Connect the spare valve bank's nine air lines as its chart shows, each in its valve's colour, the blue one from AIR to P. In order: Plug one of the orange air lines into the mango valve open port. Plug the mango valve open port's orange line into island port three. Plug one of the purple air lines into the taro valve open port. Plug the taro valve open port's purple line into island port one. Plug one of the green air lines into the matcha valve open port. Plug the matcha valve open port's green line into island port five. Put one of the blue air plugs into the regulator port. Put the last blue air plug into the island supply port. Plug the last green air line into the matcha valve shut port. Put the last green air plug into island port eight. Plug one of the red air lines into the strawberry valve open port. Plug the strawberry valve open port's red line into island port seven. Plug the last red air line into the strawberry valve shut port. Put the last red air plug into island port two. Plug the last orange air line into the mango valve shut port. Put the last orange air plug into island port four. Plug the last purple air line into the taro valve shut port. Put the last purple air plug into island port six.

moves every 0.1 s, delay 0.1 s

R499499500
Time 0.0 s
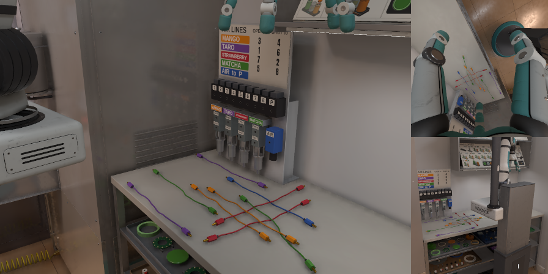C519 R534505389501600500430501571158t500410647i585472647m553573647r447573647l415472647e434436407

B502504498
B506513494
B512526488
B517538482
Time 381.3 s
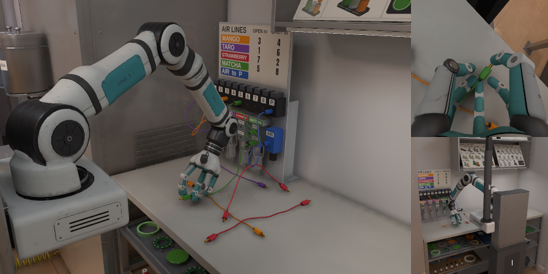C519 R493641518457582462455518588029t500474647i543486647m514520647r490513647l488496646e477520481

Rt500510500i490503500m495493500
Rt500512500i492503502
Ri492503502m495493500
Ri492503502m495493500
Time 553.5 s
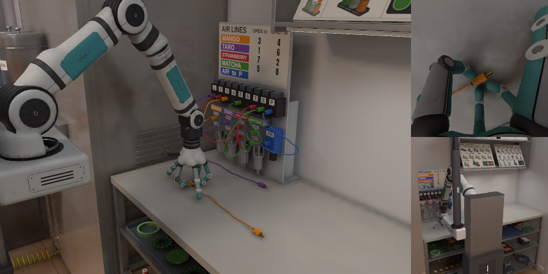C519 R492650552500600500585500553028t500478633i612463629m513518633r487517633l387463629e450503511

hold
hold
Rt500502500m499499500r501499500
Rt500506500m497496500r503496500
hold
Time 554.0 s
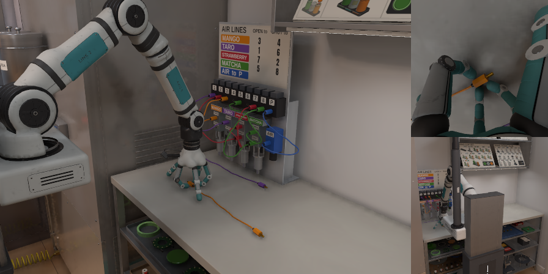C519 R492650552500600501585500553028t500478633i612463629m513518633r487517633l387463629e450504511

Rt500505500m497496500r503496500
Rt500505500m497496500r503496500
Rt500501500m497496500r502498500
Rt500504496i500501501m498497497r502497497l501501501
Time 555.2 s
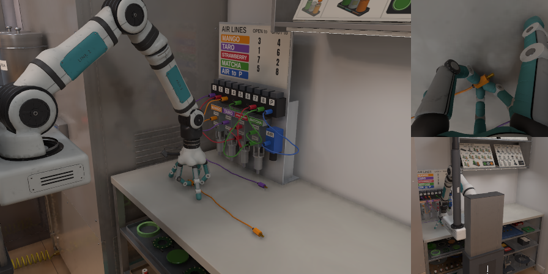C519 R492648552500600500585500552011t500488630i602467638m507512632r493513632l397466638e450503510

R497487501500513500500i493502504l503501502
R497488501500513500500i493502504r508483485l505502503
R498492500500508500500i494502503m492484485
Ri495502503
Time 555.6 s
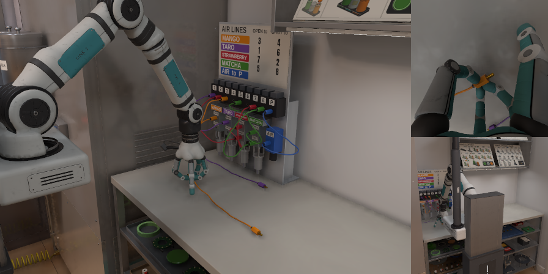C519 R491643553500600500593500536011t500488631i594469642m507512632r493513632l402468641e447499509

R500499499l503501501
hold
Ri495501501r507483485l506502502
Ri491503503l507502502
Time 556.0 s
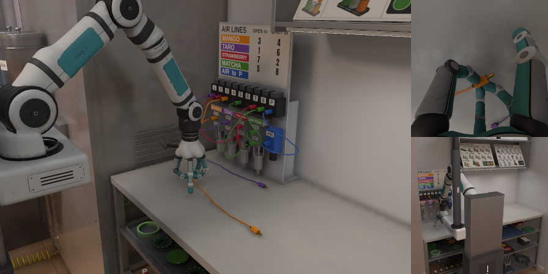C519 R491643553500600500594500534011t500488631i589471645m507512632r493513632l407470643e447499509

Ri481506506l519506507
Ri481506505l519506506
Ri481506504l519506505
Ri486505502l519506503
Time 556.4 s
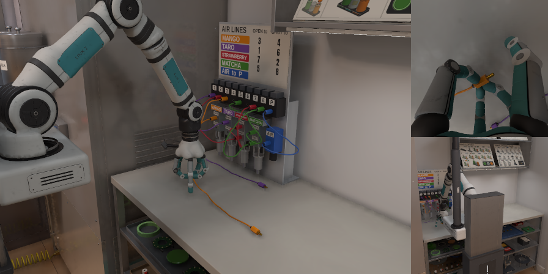C519 R491643553500600500594500534011t500488631i573476650m507512632r493513632l424475649e447499509

Ri489504500l519506502
Ri492503499l519506501
Rt500515487i493502499l519506499
Rt500513488i493502498m492483484r508482484l518506499
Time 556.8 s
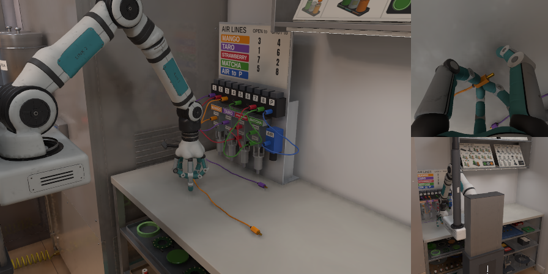C519 R491643553500600500594500534010t500490630i556482651m507513632r493513632l449483653e447499509

hold
hold
Ri494502498r495506499l516505495
Ri494502498l512504499
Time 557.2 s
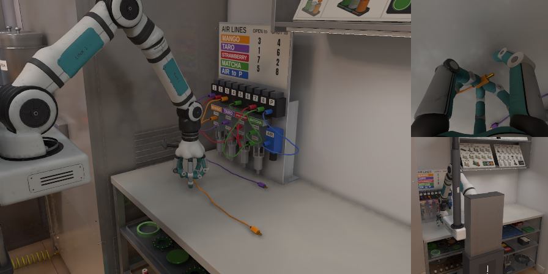C519 R491643553500600500594500534010t500490629i550484650m507513632r493513632l463488652e447499509

Ri494502497r489511508l510503500
Rt500510491r490509507l509503500
Rr496503505l512504497
Rr500501504l512504496
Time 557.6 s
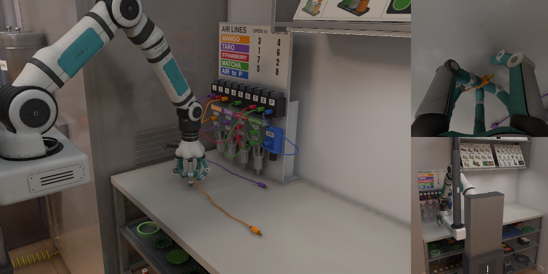C519 R491643553500600500594500534018t500492628i543486647m506514633r484523638l477492650e447499509

hold
hold
hold
Rr504493501l503501499
Rl505501498
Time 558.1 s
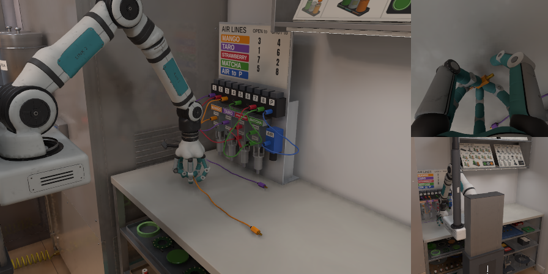C519 R491643553500600500594500534019t500492628i542486646m506514633r483524642l487496647e447499509

Rr504493501l506502498
Rr505493501l507502497
Rr505493500
Rr504494501l507502496
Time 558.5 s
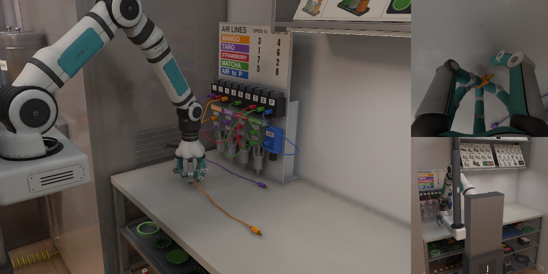C519 R491643553500600500594500534013t500492628i542486646m506514633r488516643l488496647e447499509

hold
Rr502497501l500500499
Rr503497501
Rl501500498
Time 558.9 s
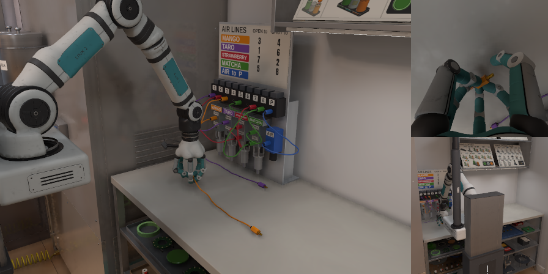C519 R491643553500600500594500534010t500492628i542486646m506514633r491513646l488496647e447499509

Rr502499501l503501497
Rr500501501l504501497
Rt500497500m500497496r498502500l505502498
Rt500488510m507507502l506502498
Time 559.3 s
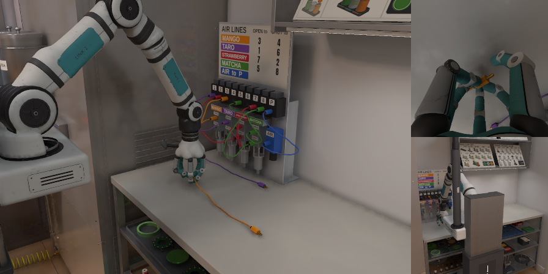C519 R491643553500600500594500534008t500493628i542486646m506514632r493512647l487496646e447499509

Rt500484513m512510508l507503499
Rt500486512m513510508l507502499
Rt500493508m505506506l500500501
Rt500499504m498499503l497499501
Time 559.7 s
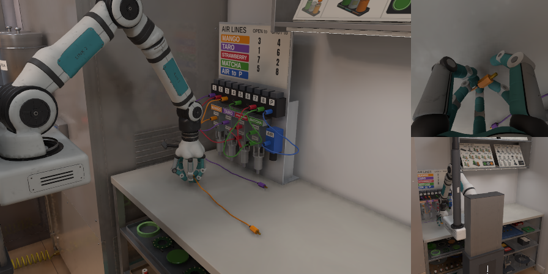C519 R491643553500600500594500534028t500477640i542486646m516522639r491513647l493498646e447499509

Rt500500503m494494502l495498501
Rm496495502
Rt500500501m499498503
Rt500501500m501501503
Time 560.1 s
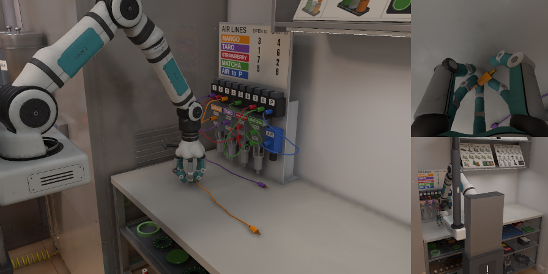C519 R491643553500600500594500534028t500475645i542486646m514520642r491513647l489497647e447499509

hold
hold
R500499498503500502500
R500499498506500505500
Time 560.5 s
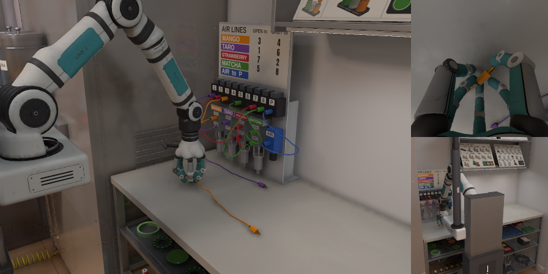C519 R491643553500600500594500534028t500476645i542486646m515521645r491513647l488496647e447499509

R501499497509500508500
R502499496512500509500
R502499496514501510500
R501499496514500510500
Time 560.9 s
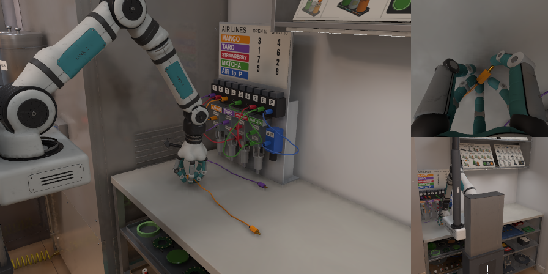C519 R491643552490599513594505535028t500476645i543486646m515521645r491513647l488496647e451499505

R502499496513500510500
R502498496513500510500
R502499497514500511500
R502499497514500510500
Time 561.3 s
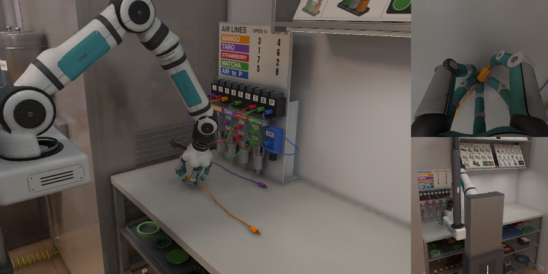C519 R491642552475592532593513536028t500476645i543486646m515521645r491513647l488496647e457502500

R502500497512500509500
R502499497511500508500
R500500497509500506500
R500500497506500504500
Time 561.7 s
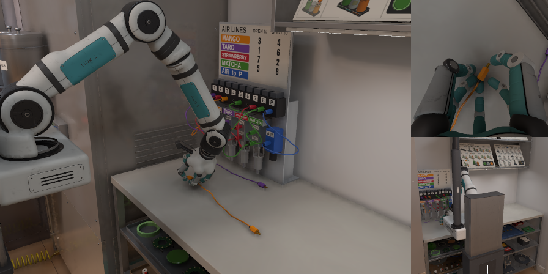C519 R492642552463580548590519539028t500476645i543486646m515521645r491513647l488496647e464508495

R500499499503500502500
R500499499501500501500
hold
hold
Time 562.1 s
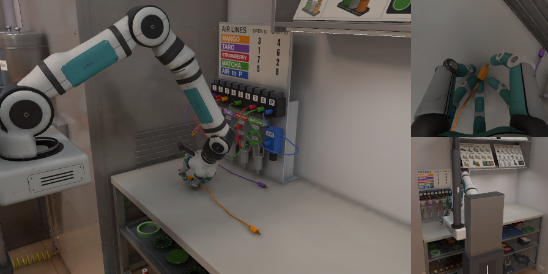C519 R492642551460575552589520540028t500476645i543486646m515521645r491513647l488496647e467510494

hold
Rt500507502i490503501m495493501
Rt500510502i492502502
Rt500508501i492502502m495493500
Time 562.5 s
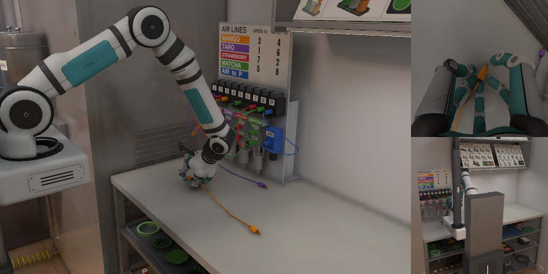C519 R492642551460575552589520540026t500478646i541487647m514520646r491513647l488496647e467510494

Ri492503502m495493500
Ri492503501m495493500
Ri492503501m495493500
Ri492503501m495493499l501501499
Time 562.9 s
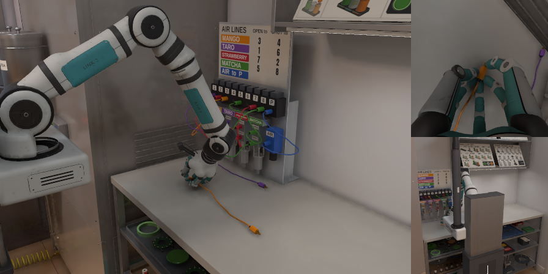C519 R492642551460575552589520540015t500485647i531490649m509512647r491513647l488496647e467510494

Ri492503500m495493499l503502498
Ri490503499m494493498l505504497
Ri488504497m492491495l507505496
Ri488504496m491490493l509506495
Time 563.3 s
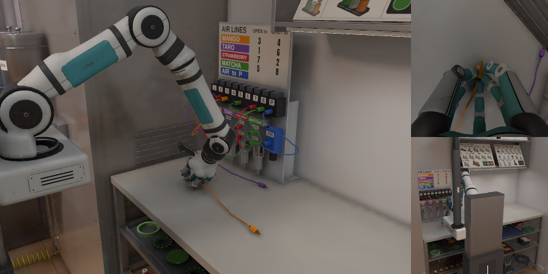C519 R492642551460575552589520540012t500486647i521493650m507508649r491513647l486495648e467510494

Ri487504495m493495495l511506494
hold
Rt500507500i494502498m499499498r504494500l508501498
Ri494503497r506492498l512502496
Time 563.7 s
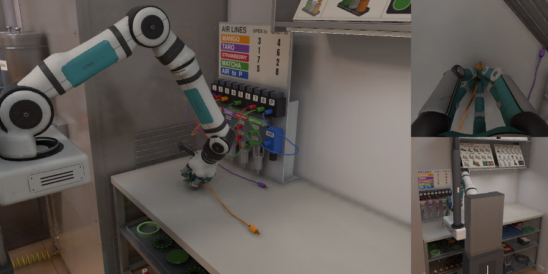C519 R492642551460575552589520540012t500486647i509496647m506509649r491513647l487497647e467510494

Rm499497497r505492498
Rm498495496r506489496
Rt500503498m497493495r505489495l510502495
Rl510502495
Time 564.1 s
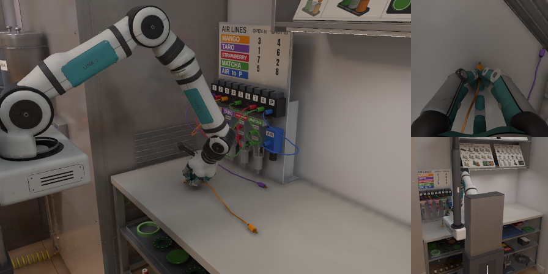C519 R492642551460575552589520540007t500489648i509498647m506510648r494511648l490496648e467510494

Rt500503498i491501495m495492494
Rt500506497i487503492m495493495l510504495
Rt500508496i484504490m496495497r504493496
Rt500510495i484505489m497496498r505494496l511504495
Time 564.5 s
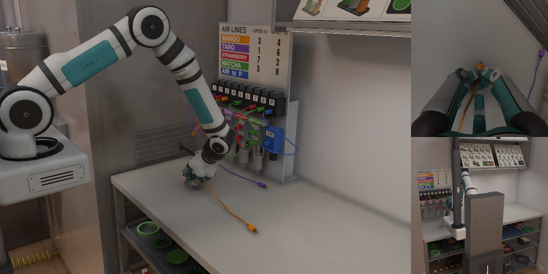C519 R492642551460575552589520540003t500490647i509497647m505507646r494508648l491495648e467510494

Rt500511495i485505491m497496498r505493496l511503495
Rt500511494i492503495r505492495
Rt500504498i490502494l511502494
Rt500501499i493501496m495492494
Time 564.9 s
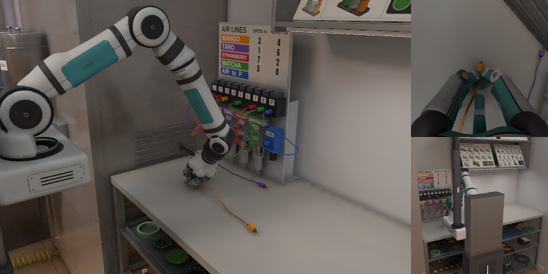C519 R492642551460575552589520540003t500492647i509498647m506508647r494509649l491497649e467510494

Rt500500499i494501497m496494496
Ri491502495m494491494
R499500500i487504492l511503494
Rt500502499i492503495m496495496
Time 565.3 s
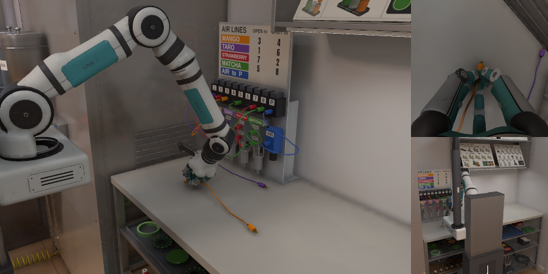C519 R492642551460575552589520540004t500490647i509496647m506507647r493508648l491496649e467510494

Ri491504494m496494496
R499499499i487506492m495493495
Ri485507490m497495497
R498495500499501499500i490505494m498496497
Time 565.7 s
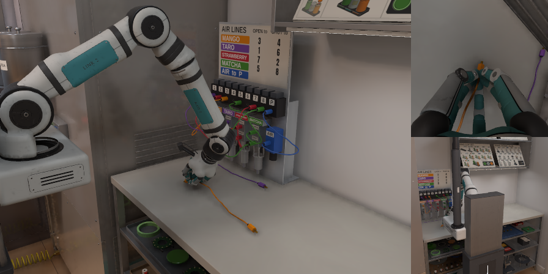C519 R492642551460575552589520540003t500490647i509496647m505507646r493507648l491495649e467510494

R496486503496503498500i488506492m496494496l512503494
R493478507493506497500i486506490m497495497
R490474511490510495500
R488476512488512494500
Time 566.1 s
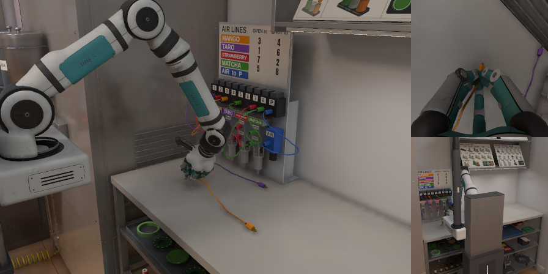C519 R491637553464579549592520534004t500489648i508498646m505507646r493507648l491496649e462504495

R488482512489514494500t500503499i496501498m498496498
R488488511490515495500
R487491511491515495500
R487492511493516495500
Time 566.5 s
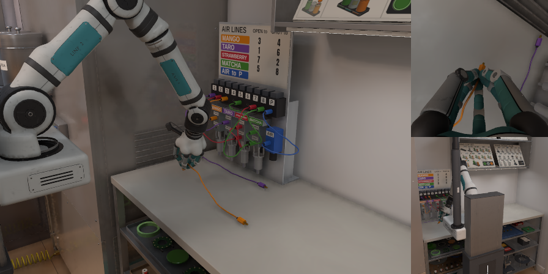C519 R486630558481589541598516511005t500489648i509498646m505508647r493507648l491496649e449492497

R486493511495517495500m497495497
R486493511496517495500m497496497
R486494512497517495500
R486495512499518495500
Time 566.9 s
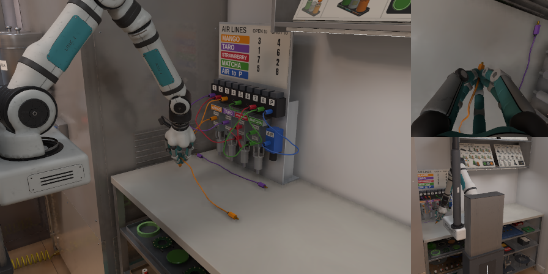C519 R481627564498593535599508485005t500488648i509497647m505508647r494507648l491496649e438486500

R486495511501518496500
R487495510503517495500m497495497
R488496509505515492500
R488497507506513489500
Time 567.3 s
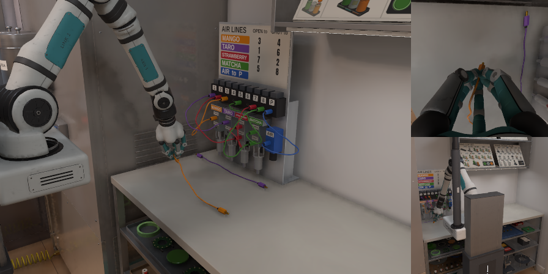C519 R475625569514593535592501460005t500488648i509497647m505508647r493507648l491496649e430483502

R489497507507511489500
R490496508509511491500
R491495509511513494500
R492495510513514498500
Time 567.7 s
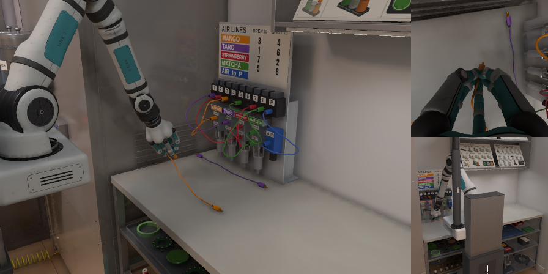C519 R471624573534585540582494443005t500488648i509497647m505508647r493507648l491496649e424482505

R494495510513513500500
R496495510513512501500
R498495511514512501500
R502495511515512502500
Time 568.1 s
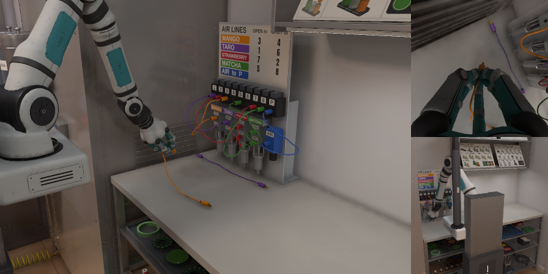C519 R469622579544576547569505428005t500488648i509497647m505508647r493507648l491496649e421483507

R505495511515512502500
R509494512515511501500
R514493512515511501500
R519493512515511501500
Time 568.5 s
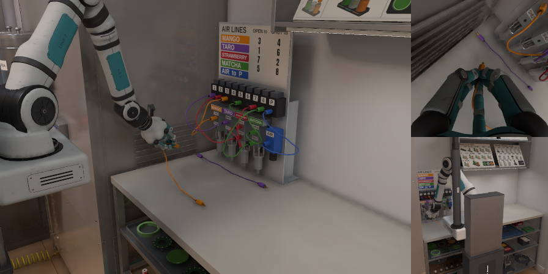C519 R471620584551566555555524420005t500488648i509497647m505508647r493507648l491496649e421486511

R521493513516510501500
R522493514516510501500
R523493513516509501500
R523493513517508501500
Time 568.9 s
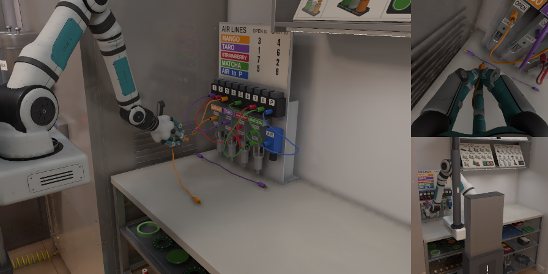C519 R482616592560552561540546421005t500488648i509497647m505508647r493507648l491496649e426492516

R524493513517508501500
R524494514516507501500
R525495515515506500500
R524496515512505500500
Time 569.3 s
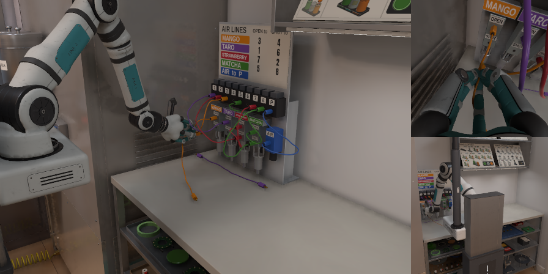C519 R491614598565540564531564429005t500488648i509497647m506508647r493507648l491496649e430497520

R520497513507503499500
R514498509503502498500
hold
R501498499
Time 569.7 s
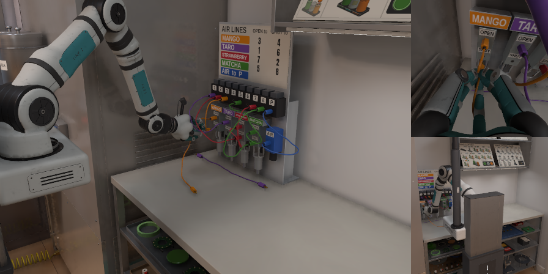C519 R500613604569531565528571436005t500488648i509497647m505508647r494507648l491496649e434503523

hold
hold
R500499499
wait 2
R501498499
hold
